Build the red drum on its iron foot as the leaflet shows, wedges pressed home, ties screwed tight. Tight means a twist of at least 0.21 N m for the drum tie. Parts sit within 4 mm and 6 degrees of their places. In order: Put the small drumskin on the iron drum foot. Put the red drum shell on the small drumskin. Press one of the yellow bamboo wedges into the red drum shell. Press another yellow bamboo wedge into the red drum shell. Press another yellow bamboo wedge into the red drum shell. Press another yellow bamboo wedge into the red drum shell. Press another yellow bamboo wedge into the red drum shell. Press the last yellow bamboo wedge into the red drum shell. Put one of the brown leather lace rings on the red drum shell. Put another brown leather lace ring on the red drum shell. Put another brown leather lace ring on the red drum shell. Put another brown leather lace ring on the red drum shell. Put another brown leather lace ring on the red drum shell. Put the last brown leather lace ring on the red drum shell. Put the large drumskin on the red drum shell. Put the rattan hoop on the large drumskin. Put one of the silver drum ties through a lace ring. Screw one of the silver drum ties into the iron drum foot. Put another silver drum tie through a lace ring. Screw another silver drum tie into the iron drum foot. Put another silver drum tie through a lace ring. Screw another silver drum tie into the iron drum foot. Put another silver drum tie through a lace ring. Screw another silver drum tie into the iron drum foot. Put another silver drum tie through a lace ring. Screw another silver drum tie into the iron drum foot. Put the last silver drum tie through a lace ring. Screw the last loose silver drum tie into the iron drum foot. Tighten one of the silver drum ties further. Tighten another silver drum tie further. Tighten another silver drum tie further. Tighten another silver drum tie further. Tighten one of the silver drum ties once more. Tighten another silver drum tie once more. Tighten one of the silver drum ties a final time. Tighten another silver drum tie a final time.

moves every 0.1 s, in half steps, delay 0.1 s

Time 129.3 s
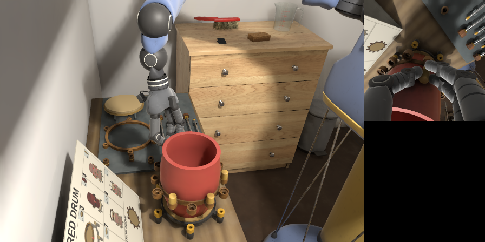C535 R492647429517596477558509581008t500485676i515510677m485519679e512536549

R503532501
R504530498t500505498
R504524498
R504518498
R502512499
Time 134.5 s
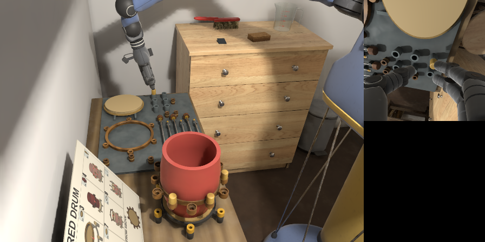C535 R468667562527596499473509596035t500471677i515528678m485528678e540534586

R502520499
R503504496501500502500
hold
hold
hold
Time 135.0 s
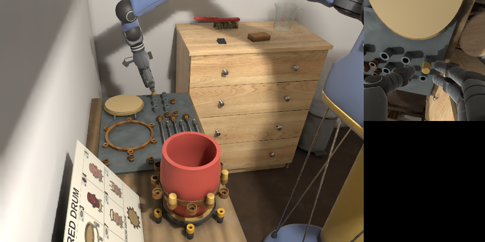C535 R468670563526596499472508596035t500471677i515528678m485528678e539535586

hold
R502512499t500509500i500492500m500491500
R504528498t500513500i500488500m500488500
R504534500t500513500i500488500m500487500
R504528498t500506500i500495500m500494500
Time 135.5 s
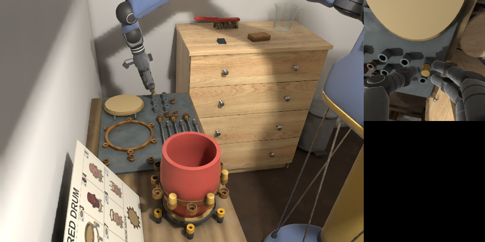C535 R468675562527596499472508596018t500480677i515520678m485520678e538537585

R504514498499500503500t500501500i500495500m500501500
R504504498t500504498i500498499m500495498
R504498498t500508496i500495498m500490496
Rt500511495i500494497m500487495
hold
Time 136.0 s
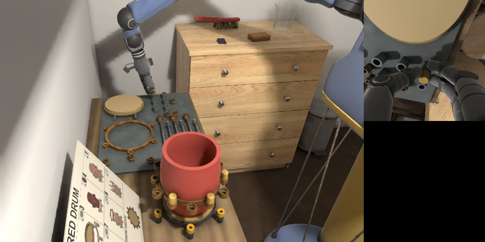C535 R468678563526597499472508596009t500485676i515513677m485520679e538538585

R502492499
R502474499m500487496
R504456498
R504446498t500505499i500502501m500489497
R501450497t500504499m500490497
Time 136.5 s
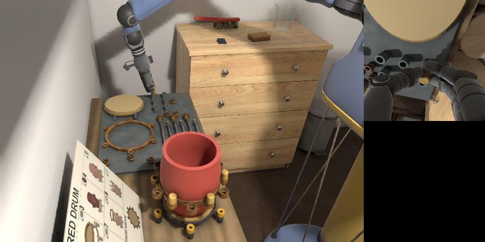C535 R468672563525597499472508596006t500486675i515509675m485520679e541535587

R501470497t500502500i500504502m500491497
R501488497t500503499i500503501
Rm500492497
hold
hold
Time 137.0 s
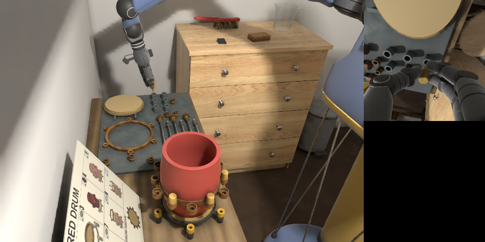C535 R468668562526597499472508596010t500484677i515513677m485519679e541534587

hold
R504494498
hold
hold
R504496498
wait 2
R505492470
